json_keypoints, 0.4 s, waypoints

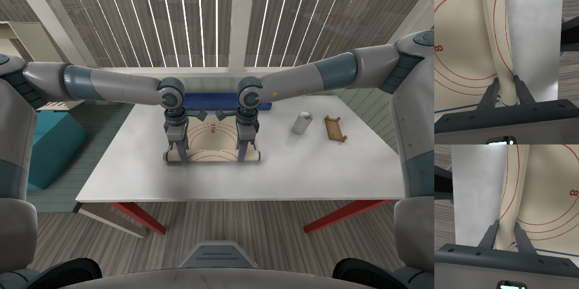R 489 -92 867, -7 0 -100, 100 0 -7, 43. L 486 129 866, -7 1 -100, -100 -1 7, 43. Base. Head 0 49. Camera 134 0 1334, 66 0 -75, 0 -100 0
{"right": {"points": [497.1, -91.9, 986.3, 457.4, -92.4, 868.8, 520.0, -92.1, 864.4]}, "left": {"points": [495.0, 128.2, 985.3, 455.0, 128.5, 867.9, 517.9, 129.3, 863.3]}, "base": [0.0, 0.0, 0.000], "head": [0.000, 0.851]}

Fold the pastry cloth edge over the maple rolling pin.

{"right": {"points": [539.5, -91.7, 979.9, 470.2, -92.2, 877.4, 526.4, -91.9, 856.9]}, "left": {"points": [535.8, 127.8, 980.1, 466.7, 127.6, 877.6, 522.2, 128.8, 857.3]}}
